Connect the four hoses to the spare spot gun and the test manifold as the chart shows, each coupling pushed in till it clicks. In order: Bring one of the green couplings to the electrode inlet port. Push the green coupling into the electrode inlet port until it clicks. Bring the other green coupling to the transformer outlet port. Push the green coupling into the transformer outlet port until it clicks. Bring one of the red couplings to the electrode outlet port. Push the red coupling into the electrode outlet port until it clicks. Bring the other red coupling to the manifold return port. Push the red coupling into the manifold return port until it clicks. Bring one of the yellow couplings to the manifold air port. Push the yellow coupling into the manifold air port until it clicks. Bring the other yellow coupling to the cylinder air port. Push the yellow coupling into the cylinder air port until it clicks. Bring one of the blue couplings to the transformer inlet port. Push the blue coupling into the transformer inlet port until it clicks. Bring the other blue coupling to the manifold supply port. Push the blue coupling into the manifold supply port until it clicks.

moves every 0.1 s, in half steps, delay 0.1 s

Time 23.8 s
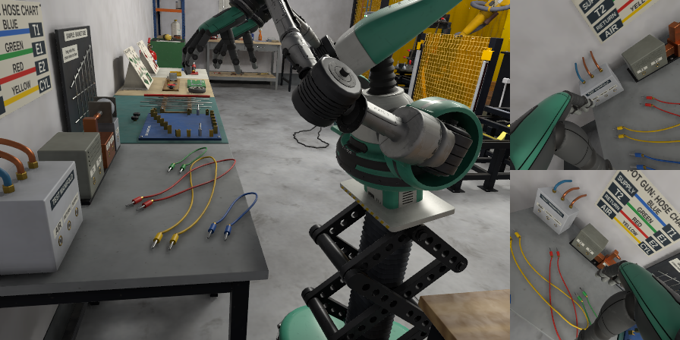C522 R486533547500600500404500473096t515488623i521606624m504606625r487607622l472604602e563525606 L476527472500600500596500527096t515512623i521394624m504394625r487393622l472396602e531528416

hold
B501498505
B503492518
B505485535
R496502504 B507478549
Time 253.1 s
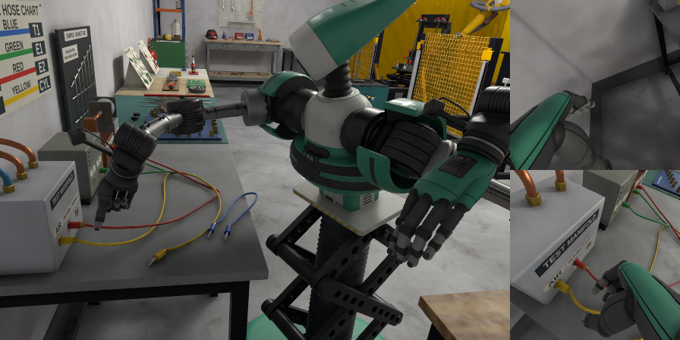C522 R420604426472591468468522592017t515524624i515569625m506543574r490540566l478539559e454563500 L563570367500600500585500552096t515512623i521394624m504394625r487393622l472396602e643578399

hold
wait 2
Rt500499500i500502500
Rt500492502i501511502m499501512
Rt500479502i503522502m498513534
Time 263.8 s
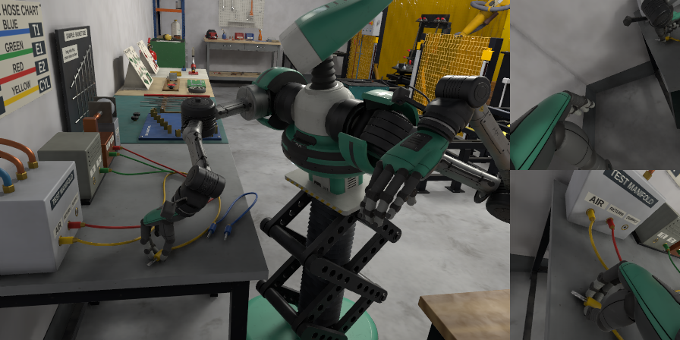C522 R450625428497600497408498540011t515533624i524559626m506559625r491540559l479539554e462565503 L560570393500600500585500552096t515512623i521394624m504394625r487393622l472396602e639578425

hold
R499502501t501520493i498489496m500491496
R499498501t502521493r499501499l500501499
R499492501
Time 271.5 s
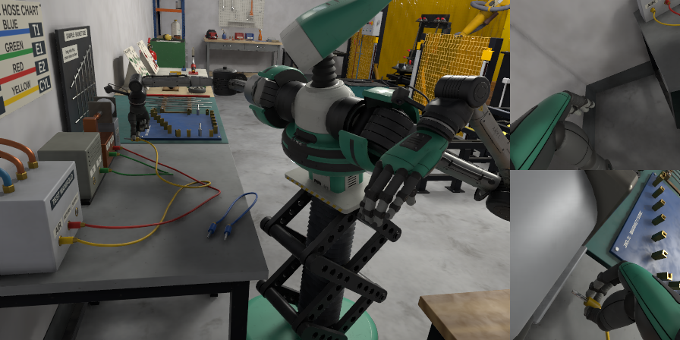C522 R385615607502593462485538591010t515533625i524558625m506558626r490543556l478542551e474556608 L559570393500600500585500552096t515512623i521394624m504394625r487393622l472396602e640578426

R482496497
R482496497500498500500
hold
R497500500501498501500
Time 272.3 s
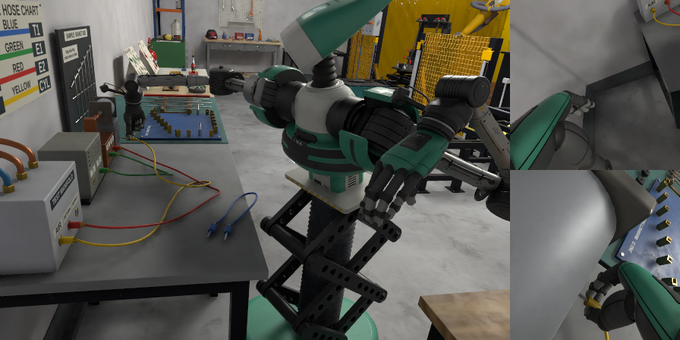C522 R381615606501593463483537591010t515533625i524558625m506558626r490543556l478542551e470555606 L560570393500600500585500552096t515512623i521394624m504394625r487393622l472396602e640578426

hold
hold
hold
hold
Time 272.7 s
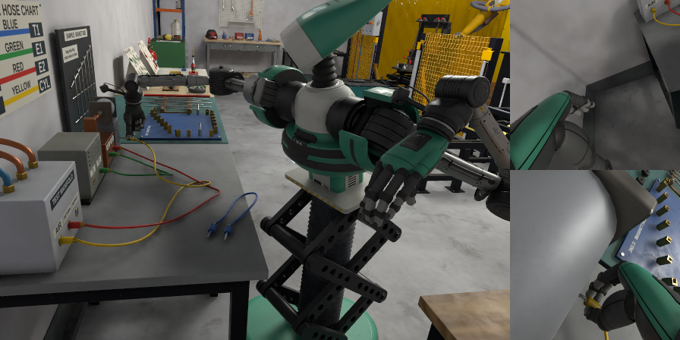C522 R381615606501593463483537591010t515533625i524558625m506558626r490543556l478542551e470555606 L560570393500600500585500552096t515512623i521394624m504394625r487393622l472396602e640578426

hold
hold
hold
hold
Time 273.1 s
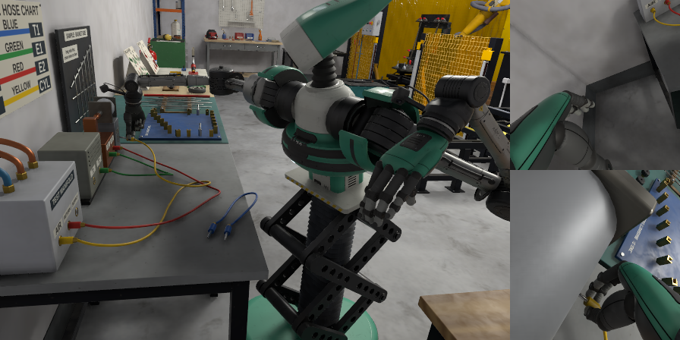C522 R381615606501593463483537591010t515533625i524558625m506558625r490543556l478542551e470555606 L560570393500600500585500552096t515512623i521394624m504394625r487393622l472396602e640578426

hold
hold
hold
hold
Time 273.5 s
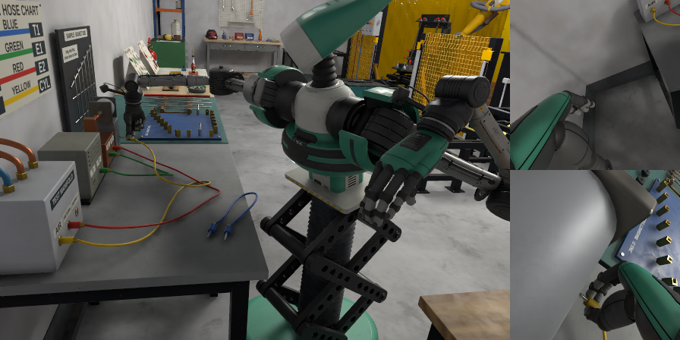C522 R381615606501593463483537591010t515533625i524558625m506558625r490543556l478542551e470555606 L560570393500600500585500552096t515512623i521394624m504394625r487393622l472396602e640578426

hold
hold
hold
hold
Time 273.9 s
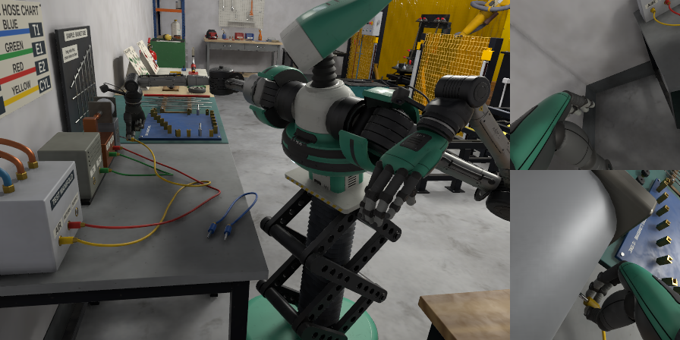C522 R381615606501593463483537591010t515533625i524558625m506558625r490543556l478542551e470555606 L560570393500600500585500552096t515512623i521394624m504394625r487393622l472396602e640578426

hold
hold
hold
hold
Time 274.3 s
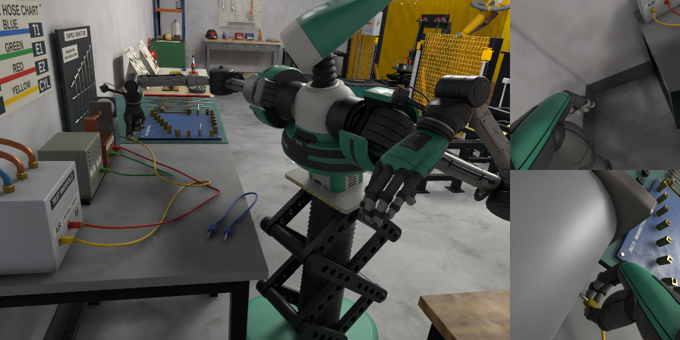C522 R381615606501593463483537591010t515533625i524558625m506558625r490543556l478542551e470555606 L560570393500600500585500552096t515512623i521394624m504394625r487393622l472396602e640578426

hold
hold
Rt503522492
hold
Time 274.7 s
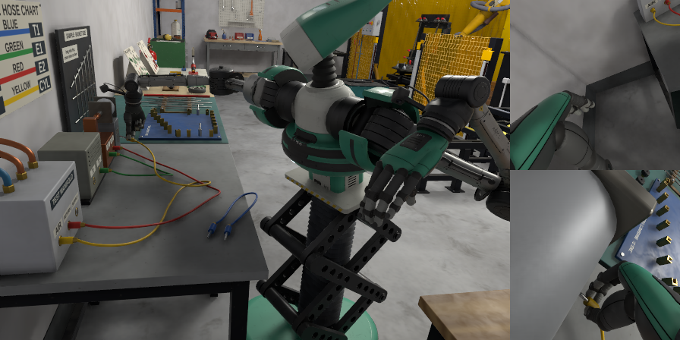C522 R381615606501593463483537591010t515533625i524558625m506558625r490543556l478542551e470555606 L560570393500600500585500552096t515512623i521394624m504394625r487393622l472396602e640578426

hold
hold
hold
hold
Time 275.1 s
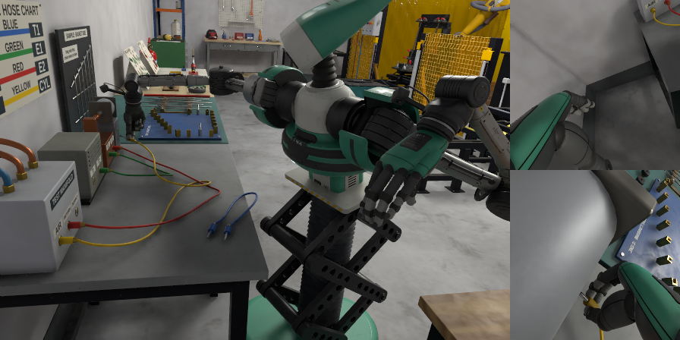C522 R381615606501593463483537591010t515533625i524558625m506557625r490543556l478542551e470555606 L560570393500600500585500552096t515512623i521394624m504394625r487393622l472396602e640578426

hold
hold
hold
hold
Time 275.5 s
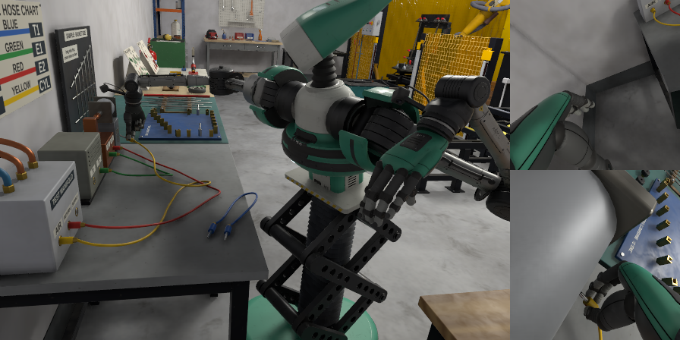C522 R381615606501593463483537591010t515533625i524558625m506557625r490543556l478542551e470555606 L560570393500600500585500552096t515512623i521394624m504394625r487393622l472396602e640578426

hold
hold
hold
hold
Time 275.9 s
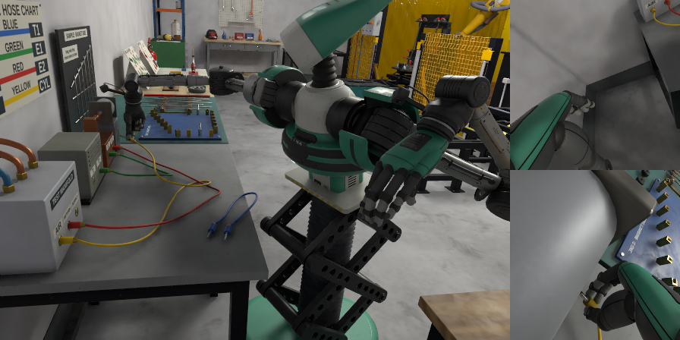C522 R381615606501593463483537591009t515533625i524558625m506557625r490543556l478542551e470555606 L560570393500600500585500552096t515512623i521394624m504394625r487393622l472396602e640578426

hold
hold
hold
hold
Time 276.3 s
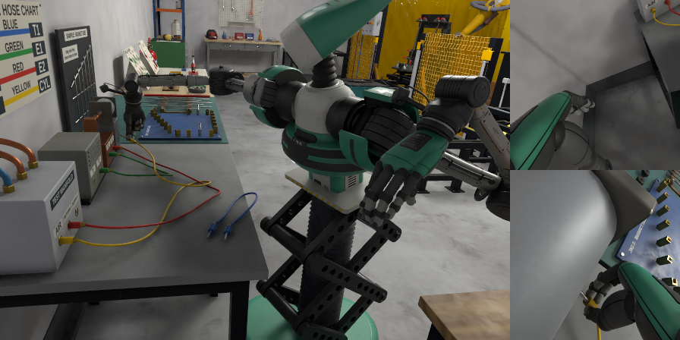C522 R381615606501593463483537591009t515533625i524558625m506557625r490543556l478542551e470555606 L560570393500600500585500552096t515512623i521394624m504394625r487393622l472396602e640578426

hold
hold
hold
R519498497
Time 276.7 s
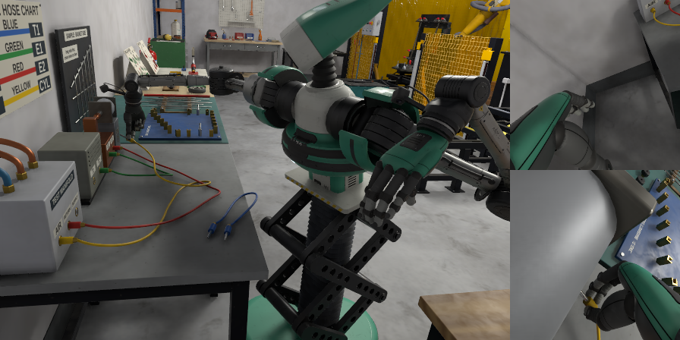C522 R381615606501593463483537591009t515533625i524558625m506556625r490543556l478542551e470555606 L560570393500600500585500552096t515512623i521394624m504394625r487393622l472396602e640578426

R540500497503500500500
R557504501511502501500
R562508504520502501500
R561514505524500503500
